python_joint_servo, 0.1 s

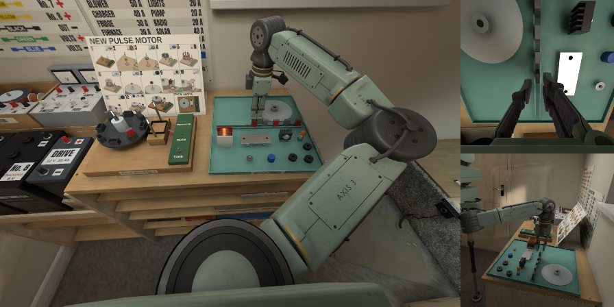R joints 63 102 -77 93 104 -102 -54, 729 -129 84, 0 0 -100, -100 4 0, 21. Torso joints 565. Base. Head -3 52. Camera 231 -4 468, 62 -4 -78, -6 -100 0
arm.servo_j([1.094, 1.787, -1.346, 1.632, 1.807, -1.774, -0.945])
arm.gripper.move(0.021)
torso.move(0.565)
base.move(0.000, 0.000, 0.000)
head.move(-0.057, 0.901)

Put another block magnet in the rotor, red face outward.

arm.servo_j([1.094, 1.784, -1.348, 1.634, 1.804, -1.772, -0.948])
head.move(-0.055, 0.899)
